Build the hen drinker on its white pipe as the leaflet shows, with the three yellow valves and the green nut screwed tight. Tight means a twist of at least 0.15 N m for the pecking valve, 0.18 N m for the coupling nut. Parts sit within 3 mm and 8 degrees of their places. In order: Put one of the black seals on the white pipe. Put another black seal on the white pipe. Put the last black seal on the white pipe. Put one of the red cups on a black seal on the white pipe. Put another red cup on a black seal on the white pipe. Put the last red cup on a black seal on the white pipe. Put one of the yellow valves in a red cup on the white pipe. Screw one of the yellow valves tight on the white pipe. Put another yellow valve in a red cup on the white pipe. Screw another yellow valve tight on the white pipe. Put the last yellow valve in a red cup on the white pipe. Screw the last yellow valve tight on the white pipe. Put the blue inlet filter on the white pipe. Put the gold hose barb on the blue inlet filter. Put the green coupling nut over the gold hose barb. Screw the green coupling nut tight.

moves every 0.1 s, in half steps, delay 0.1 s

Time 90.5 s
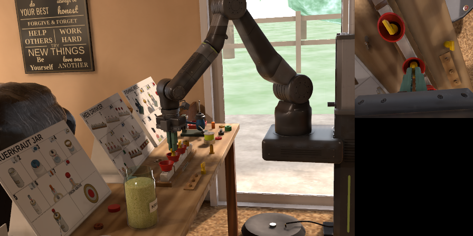C513 R486628668500600500574500433006e545499676

R503504502500540500500
R503504502500514500500
hold
hold
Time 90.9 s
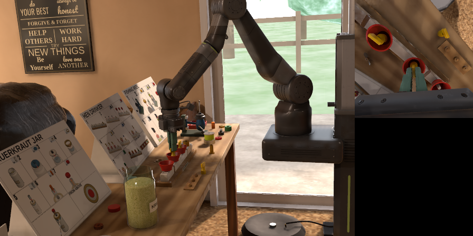C513 R486628668500600500554500416018e545499676

R502498501
R502496501500492500500
R502496501500454500500
R503498502500414500500
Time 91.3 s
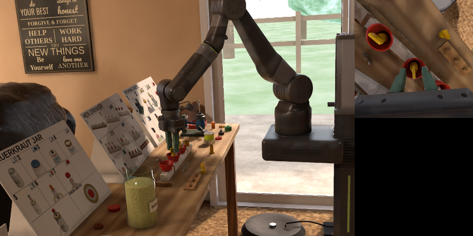C513 R486629668500600500560500420033e545499675

R503498502500396500500
R502498501500392500500
R500498500500392500500
R502500501500392500500
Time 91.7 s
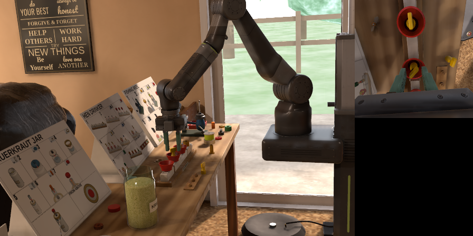C513 R486629668500600500599500487033e545499675

R502500501500392500500
R502498501500392500500
R502498501500390500500
R502498501500390500500
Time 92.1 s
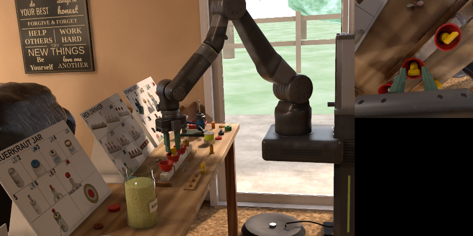C513 R486629668500600500576500564033e545499675

R502498501498392499500
R502498501498392499500
R502498501500392500500
R503498500500392500500
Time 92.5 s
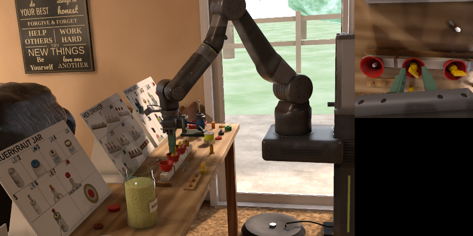C513 R486629668500600500503500600033e545499676

R503498500500392500500
R502500501500392500500
R502500501500392500500
R502498501500392500500
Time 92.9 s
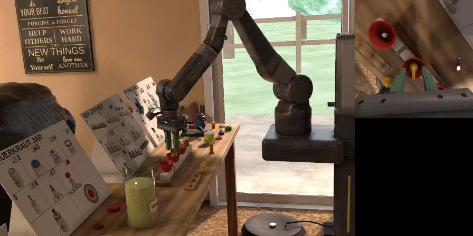C513 R486629668501600500428500570033e545499675

R503498500499392502500
R504498501499390502500
R504498501500390500500
R502498501500392500500
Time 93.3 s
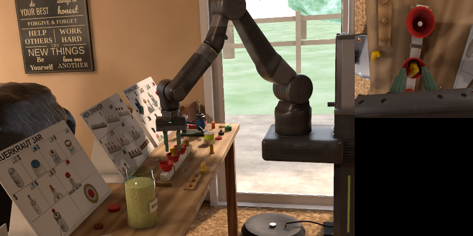C513 R486629667500600500400500493033e545499675

R502498501500392500500
R502498501500392500500
R503498500500392500500
R504500501500392500500
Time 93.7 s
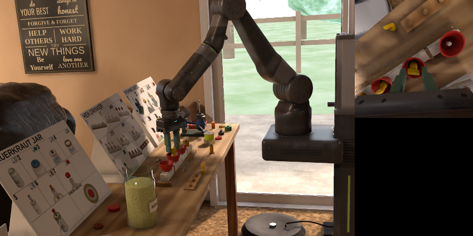C513 R486629668500600500438501422033e545499675

R503498502500392500500
R502498501499400502500
R502498501499438502500
hold
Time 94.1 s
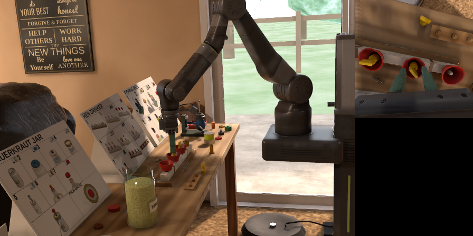C513 R486629668500600500509500400033e545499675

R502498501500498500500
R502498501500500500467
hold
hold
hold
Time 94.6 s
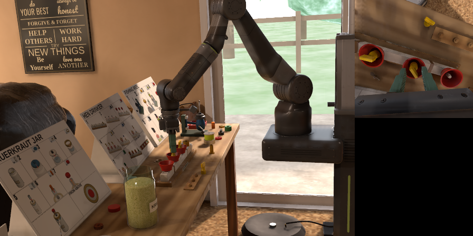C513 R486629668500600500512500401033e545499675

hold
R503498500
hold
hold
R503498500500546500500
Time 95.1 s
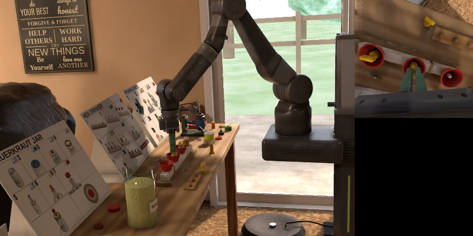C513 R486629668500600500512500401006e545499675

R503498500500592500500
R503498500500608500500
R503498500500610500500
R501498498500610500500
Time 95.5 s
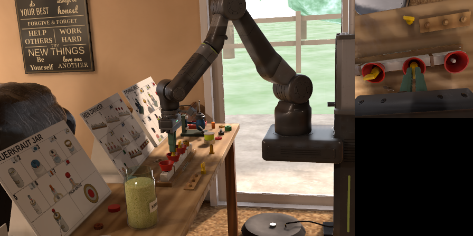C513 R486629668500600501459501409006e545499675

R501498498500610500500
R501498498499610502500
R500496500499610502500
R500498500500610500500
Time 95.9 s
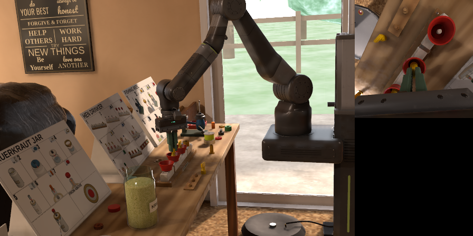C513 R486629668501600500405501470006e545499675

R500498497500610500500
R500498497500610500500
R500498500502608501500
R500498500502610501500
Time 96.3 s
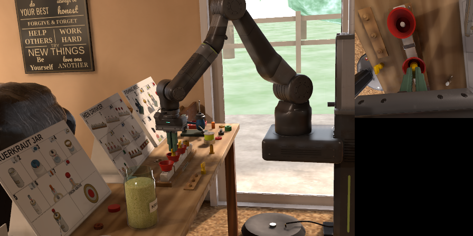C513 R486629668501600500413501550006e545499675

R500498500500610500500
R500498500500610500500
R500498500500610500500
R500498500499610502500
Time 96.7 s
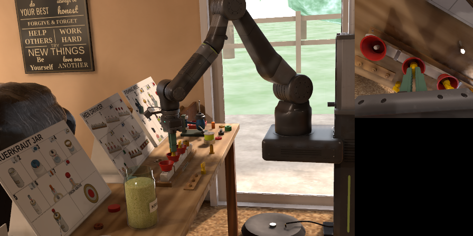C513 R486629668500600500479500598006e545499675

R499498502499610502500
R500498503500610500500
R500496503502608501500
R500496503502608501500
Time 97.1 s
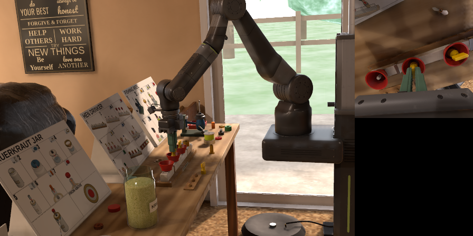C513 R486629668500600500558500581006e545499675

R500496503499610502500
R500496503500610503500
R502496504502608501500
R503496502500608500500
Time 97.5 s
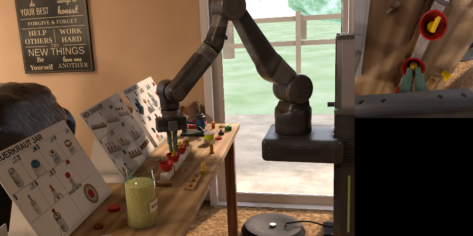C513 R486629668500600500599500511006e545499675

R503496502502608501500
R503496502502608501500
R503496502500600500527
R503496502500562500500
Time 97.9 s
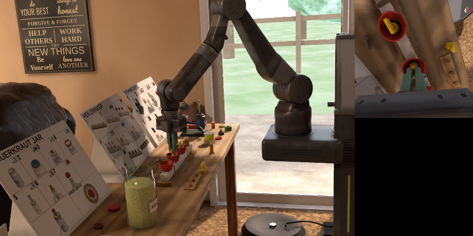C513 R486629668500600500575500434006e545499675

hold
R503496502
R502498501500492500500
R502498501500454500500
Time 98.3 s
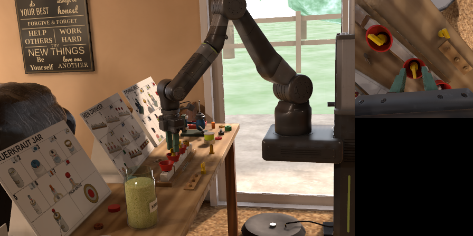C513 R486629668500600500554500416033e545499676

R502498501500414500500
R502498501500396500500
R502500501500392500500
R502500501500390500500
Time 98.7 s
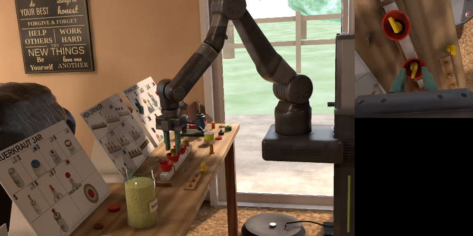C513 R486628668500600500590500457033e545499676

R502498501500392500500
R502498501500392500500
R502498501500392500500
R503498500500392500500
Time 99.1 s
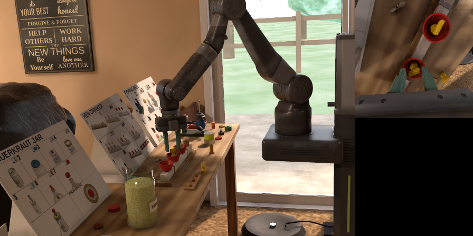C513 R486629668500600500593500538033e545499675

R503498500500392500500
R502498501500390500500
R502500501500390500500
R502500501500392500500
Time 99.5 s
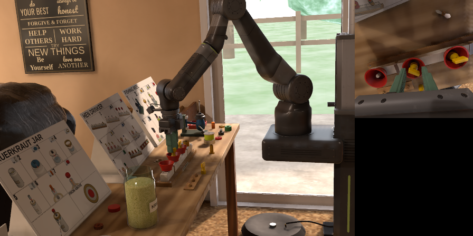C513 R486629668500600500534500594033e545499675

R502498501500392500500
R502498501500392500500
R503498500500392500500
R503498500500392500500
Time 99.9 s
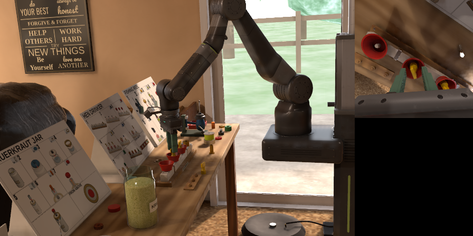C513 R486629668500600500453500588033e545499675

R502498501500392500500
R502498501500392500500
R503498502500392500500
R504498501500392500500
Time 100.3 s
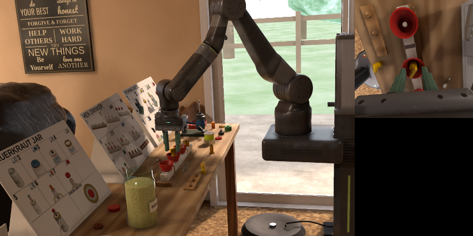C513 R486629667500600500403500525033e545499675

R503498500500392500500
R503498500500390500500
R502498501500390500500
R503498502499392502500
